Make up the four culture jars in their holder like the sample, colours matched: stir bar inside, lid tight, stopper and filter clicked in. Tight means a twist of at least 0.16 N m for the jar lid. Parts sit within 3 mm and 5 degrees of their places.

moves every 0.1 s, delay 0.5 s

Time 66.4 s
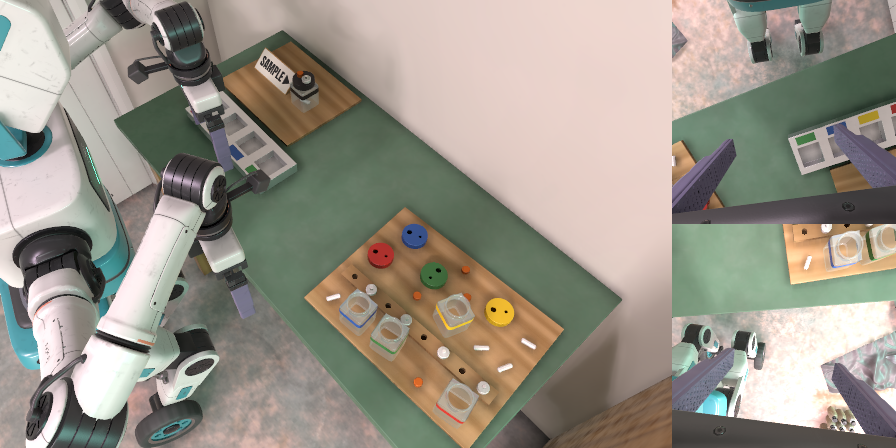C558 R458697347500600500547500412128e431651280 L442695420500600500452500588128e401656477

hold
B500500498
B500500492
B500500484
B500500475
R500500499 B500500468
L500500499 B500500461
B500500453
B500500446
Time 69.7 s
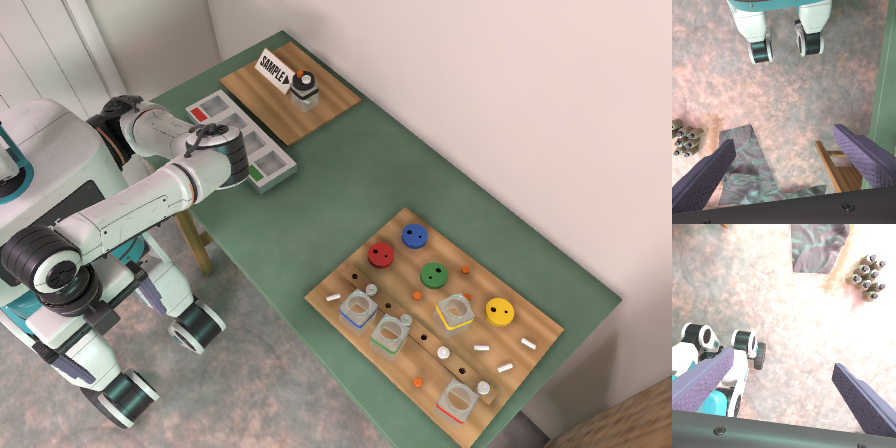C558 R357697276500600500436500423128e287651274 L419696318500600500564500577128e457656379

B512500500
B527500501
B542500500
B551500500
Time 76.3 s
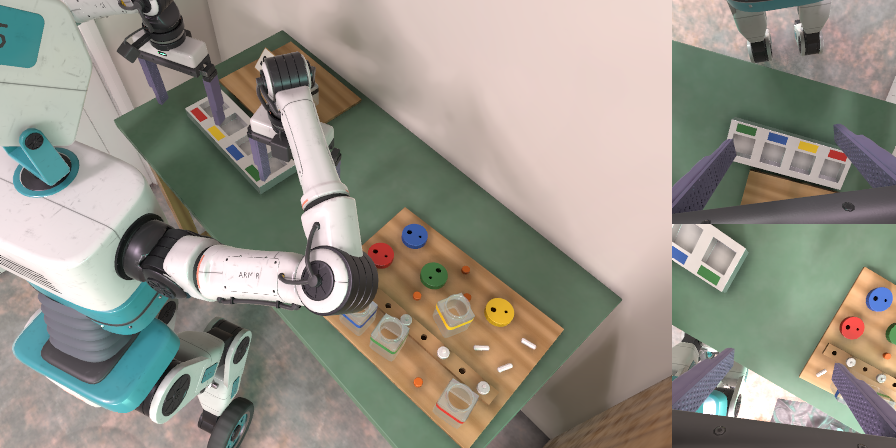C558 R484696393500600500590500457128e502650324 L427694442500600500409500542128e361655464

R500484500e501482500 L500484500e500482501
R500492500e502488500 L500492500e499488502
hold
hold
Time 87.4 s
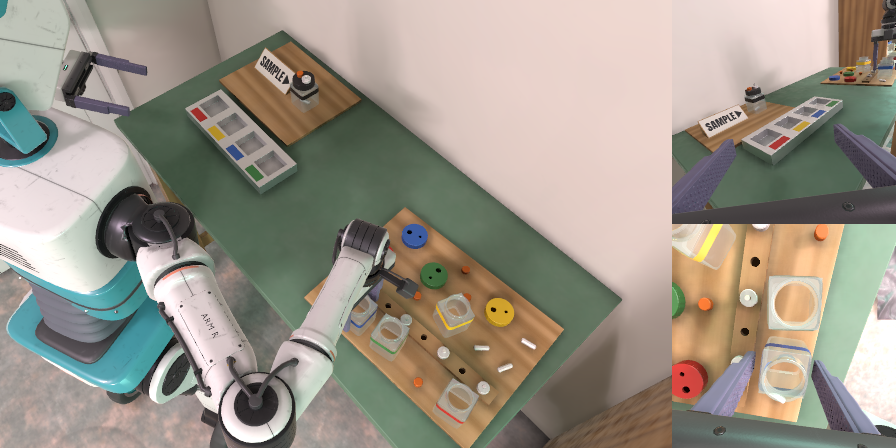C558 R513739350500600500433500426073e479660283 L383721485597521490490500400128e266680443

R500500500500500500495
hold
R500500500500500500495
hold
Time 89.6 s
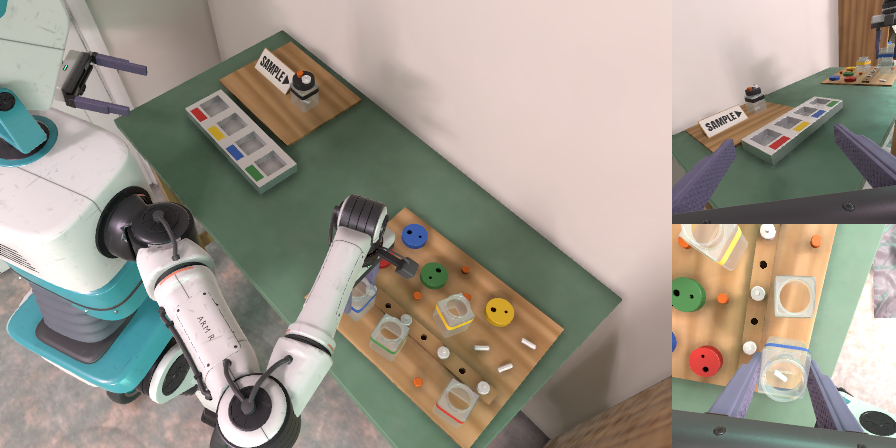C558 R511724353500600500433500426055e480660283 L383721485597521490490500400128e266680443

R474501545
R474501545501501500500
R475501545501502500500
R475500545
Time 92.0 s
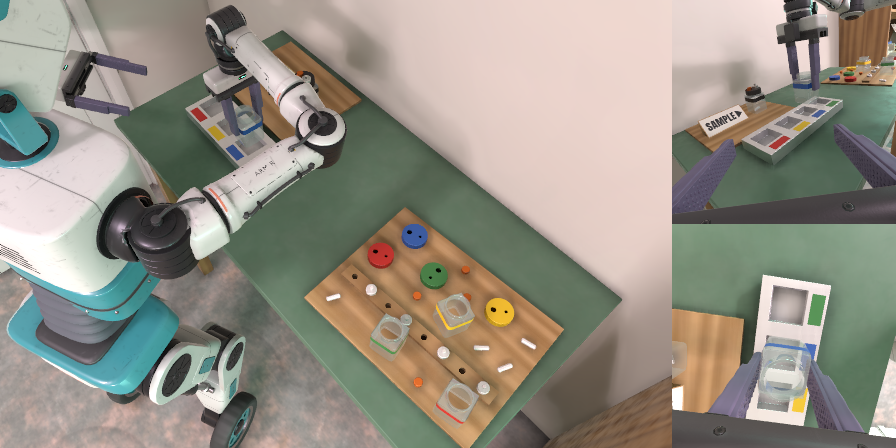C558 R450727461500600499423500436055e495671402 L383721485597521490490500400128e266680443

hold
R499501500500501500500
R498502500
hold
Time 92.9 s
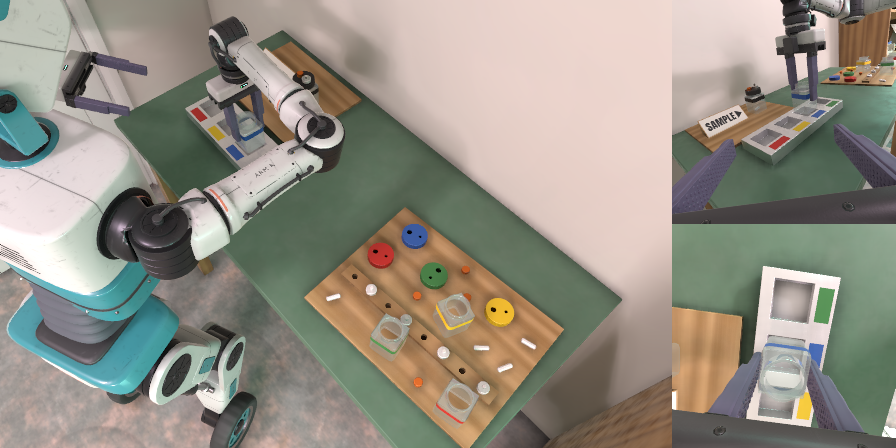C558 R449733462500600500423500436055e494674402 L383721485597521490490500400128e266680443

R501504501
R500502500
hold
hold
R500500500
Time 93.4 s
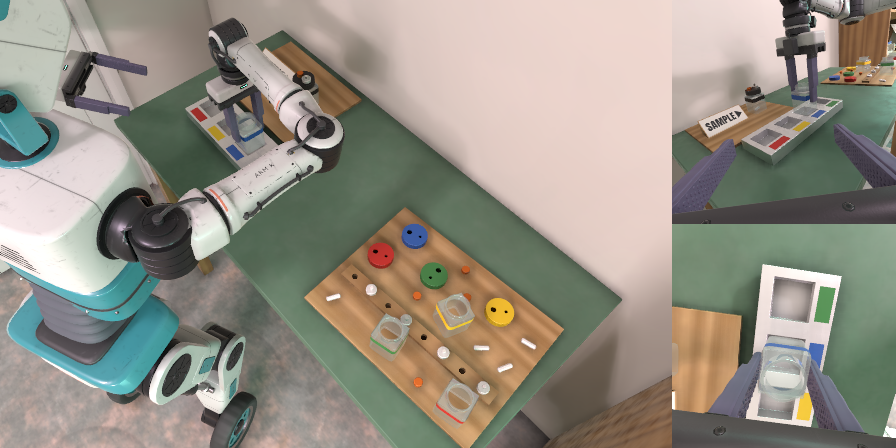C558 R449734462500600500423500436055e494675402 L383721485597521490490500400128e266680443

hold
R501503500
R501507499
R500509499
R500507500
R500504500
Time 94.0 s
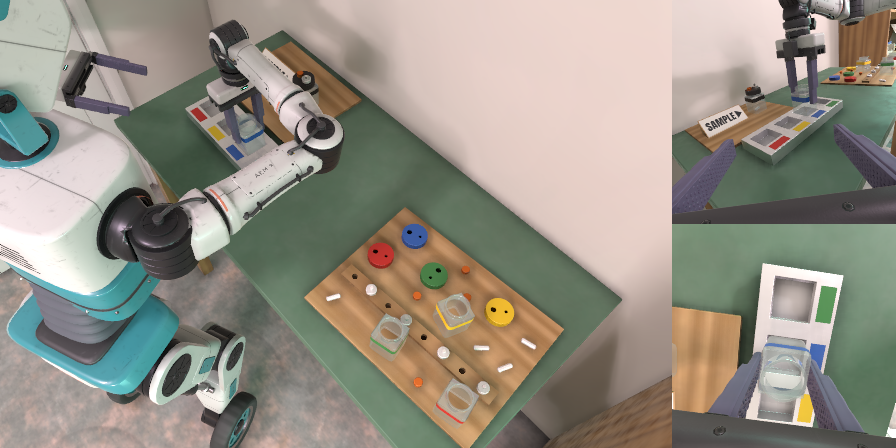C558 R450735463500600500423500436055e494675402 L383721485597521490490500400128e266680443

hold
hold
hold
R500500500500501500523
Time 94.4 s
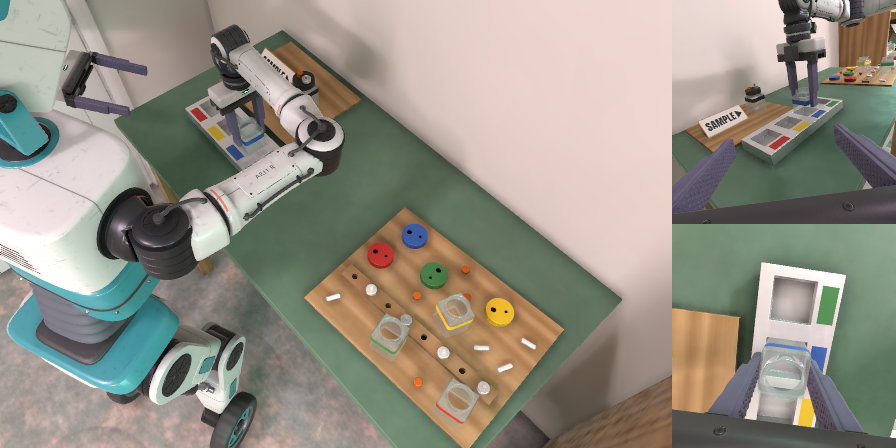C558 R450738462500600500423500436055e494676402 L383721485597521490490500400128e266680443

hold
R500500500500500500500
hold
hold
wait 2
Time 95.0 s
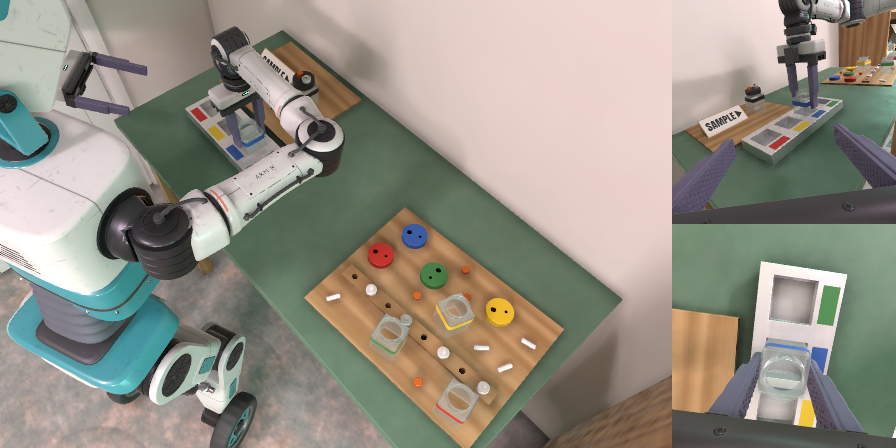C558 R450738462500600500423500437055e494677402 L383721485597521490490500400128e266680443

hold
R500492500
R501483500
R501474500
R501470499
R503473495
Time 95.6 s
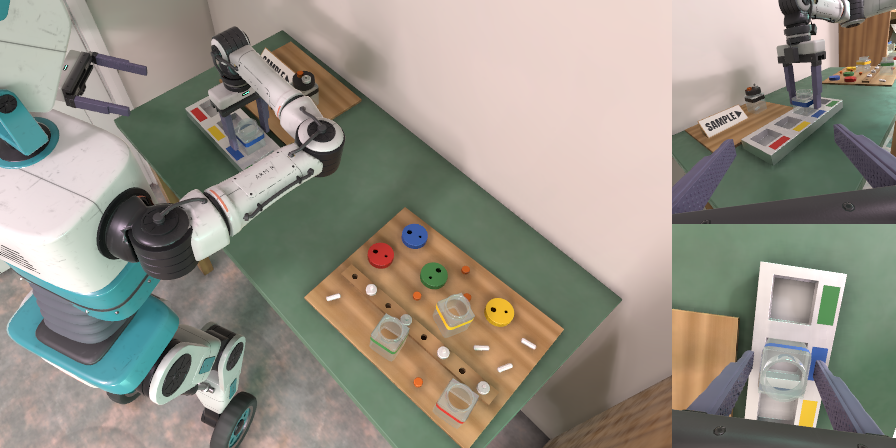C558 R450738462500600500423500437078e494677402 L383721485597521490490500400128e266680443

R506480490500499500500
R512488481
R517495472500498500500
R521499465499498500500
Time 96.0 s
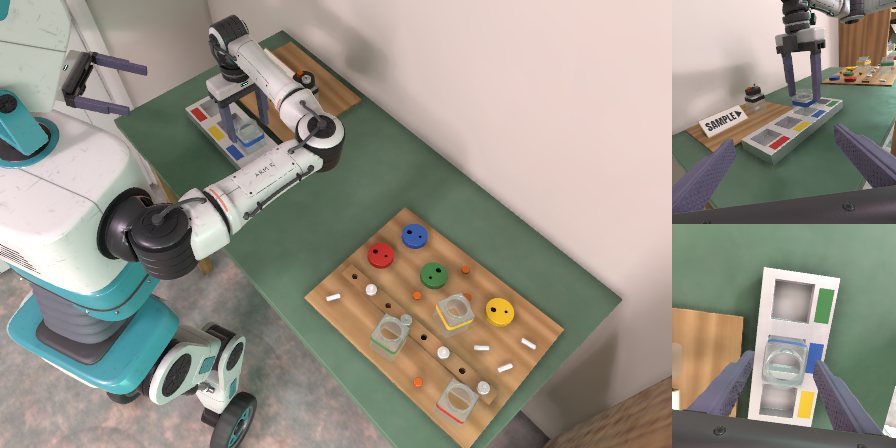C558 R450730462500600500423500437078e494674402 L383721485597521490490500400128e266680443

R523501460499498500500
R525500458499497500500
R528499457499497500500
R528500456499498500500
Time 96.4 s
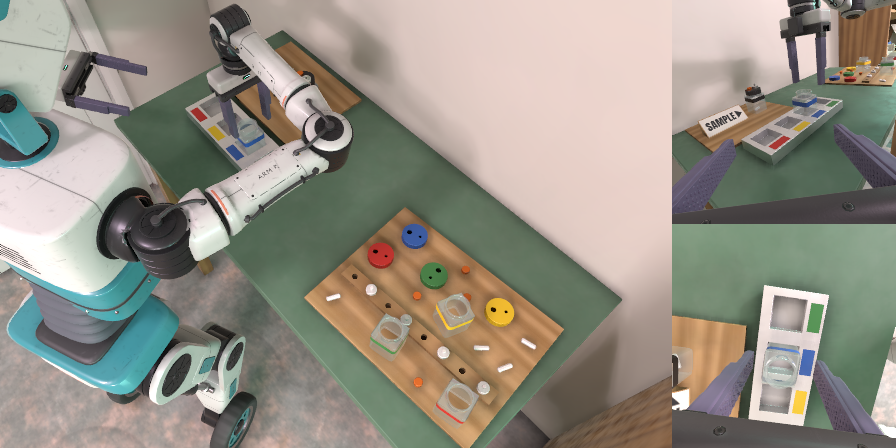C558 R454722456500600501423501436078e498670399 L383721485597521490490500400128e266680443

R526501455499498500500
R525501457499497500500
R525501459499497500500
R526501458499497500500
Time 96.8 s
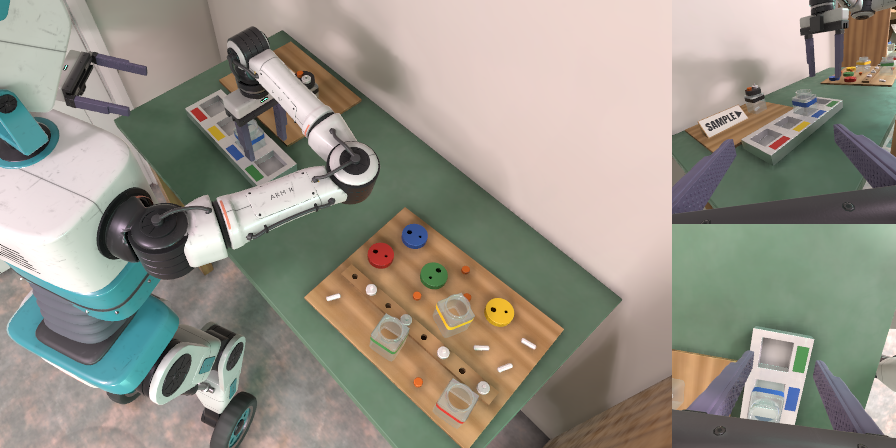C558 R466722436500600501426501432078e510671377 L383721485597521490490500400128e266680443

R526500456499498500500
R526500456499498500500
R526500457499497500500
R526499458499497500500
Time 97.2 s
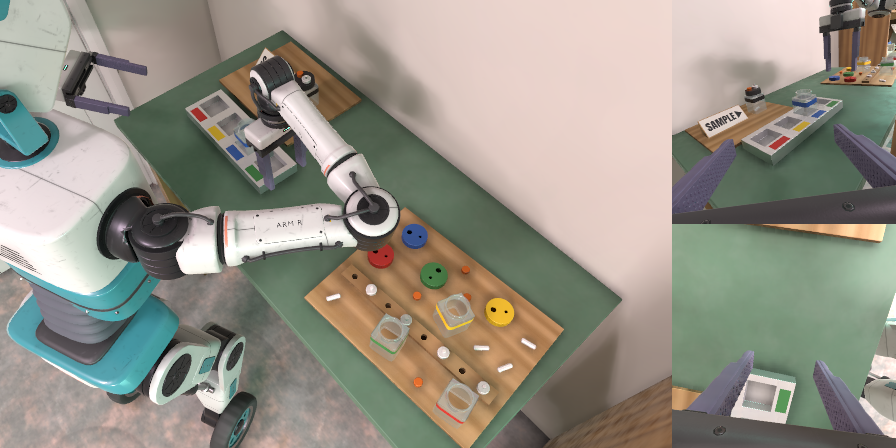C558 R476722420500600501429501430078e515671360 L383721485597521490490500400128e266680443

R526498457499498500500
R526499457499498500500
R525500457499497500500
R526500458500497500500
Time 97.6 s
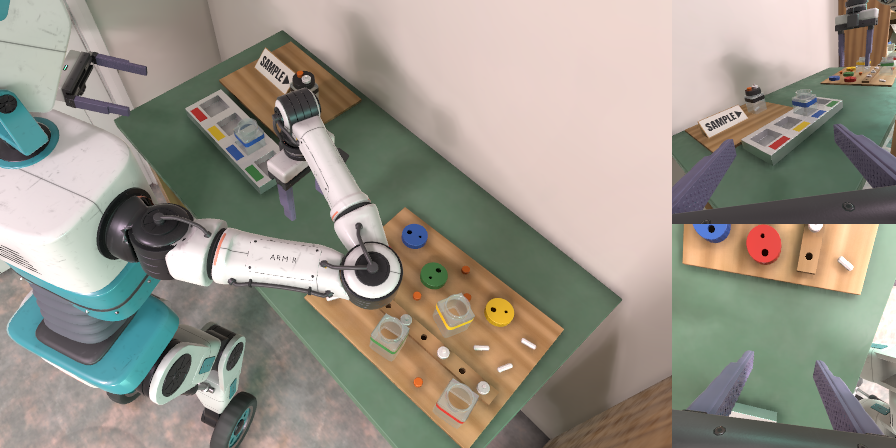C558 R488723401500600501431500427078e515670335 L383721485597521490490500400128e266680443

R527499458500498500500e470495464
R526499458499498499500e471498469
R525500458499497499500e471498472
R525500458499497500500e473499476
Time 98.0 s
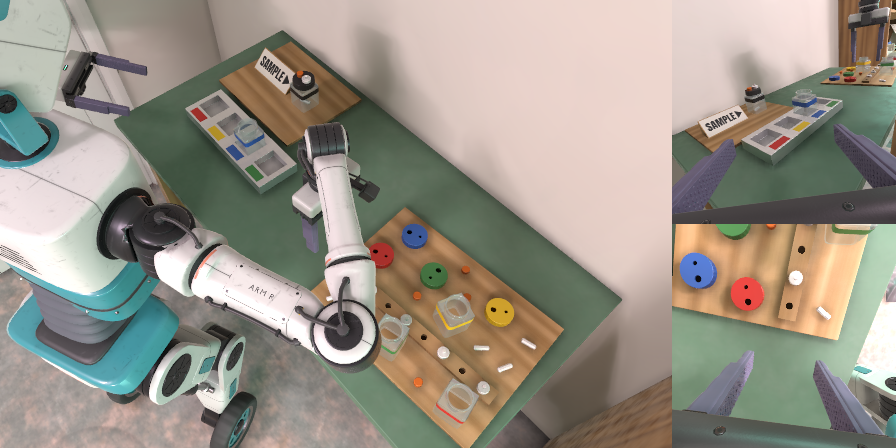C558 R501722380500600500435500424078e503665305 L383721485597521490490500400128e266680443

R526499458500497500500e476499482
R526500459e478498485
R524502461499498499500e482500488
R519505469499498499500
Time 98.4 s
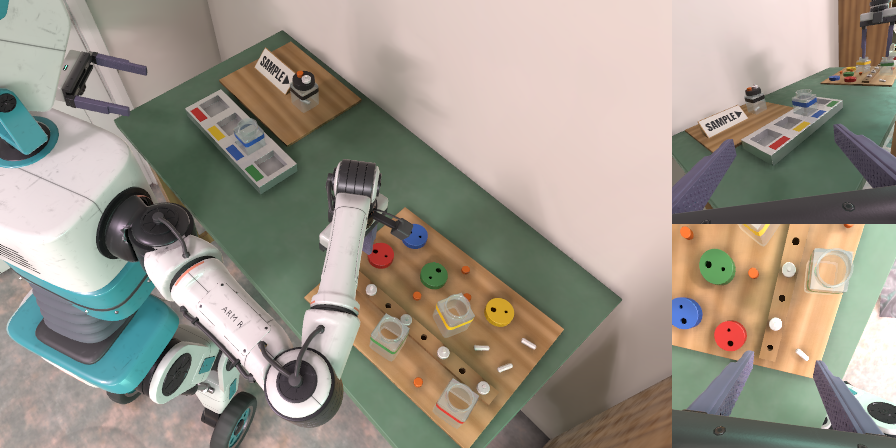C558 R511722364500600500437500422078e492663293 L383721485597521490490500400128e266680443

R514510478
R508519487
R504525494
R501525497
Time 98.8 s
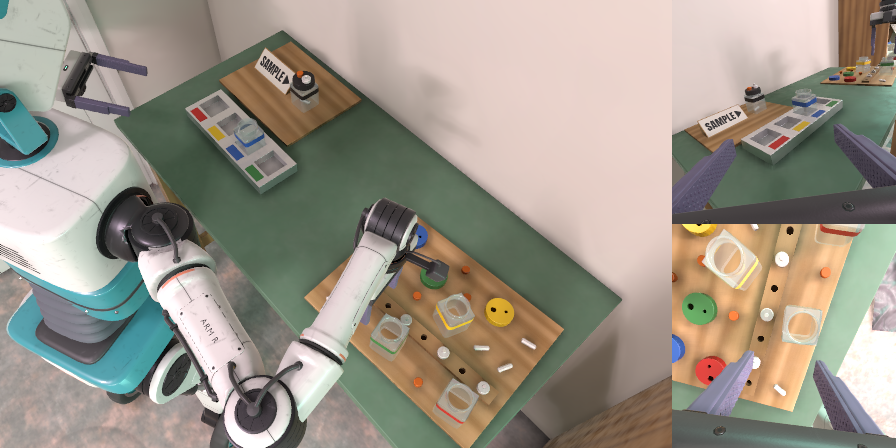C558 R522722346499600501440500420078e481663284 L383721485597521490490500400128e266680443

R500522499e499504499
R499517500500499500500e500505500
R500513500
hold
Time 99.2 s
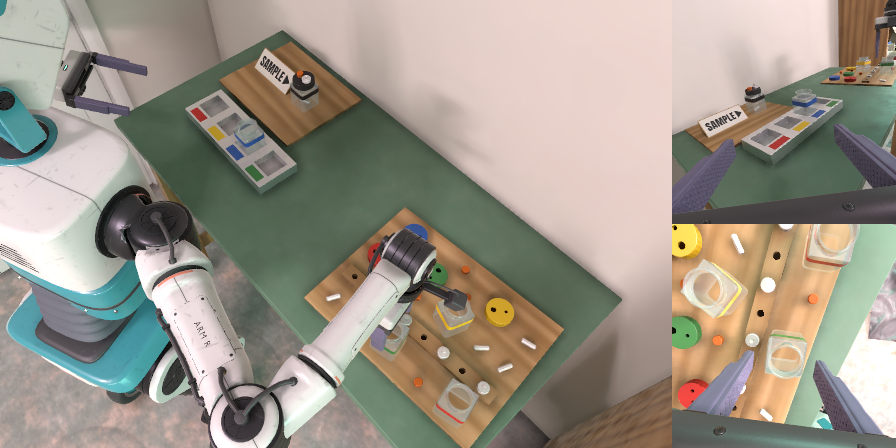C558 R527728337500600500442500419078e477663281 L383721485597521490490500400128e266680443

R500502500
hold
R500500500
R500500500500500500495
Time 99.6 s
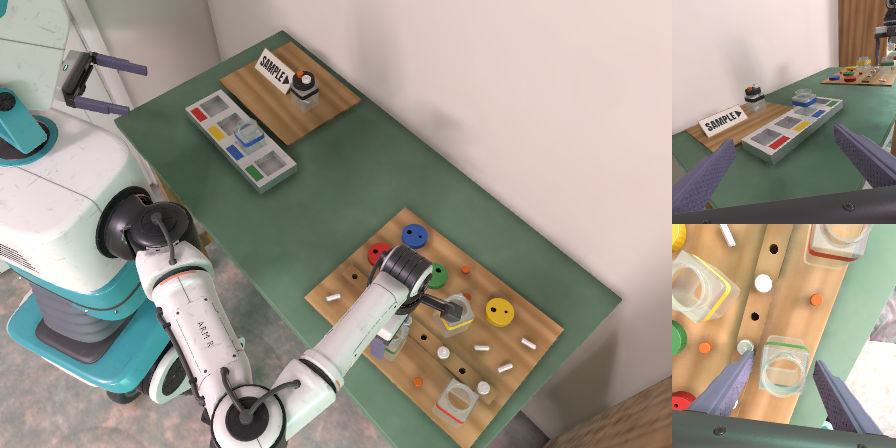C558 R527737337500600500442500418078e477664281 L383721485597521490490500400128e266680443

hold
R500500500500500500495
hold
R500500500500500500495
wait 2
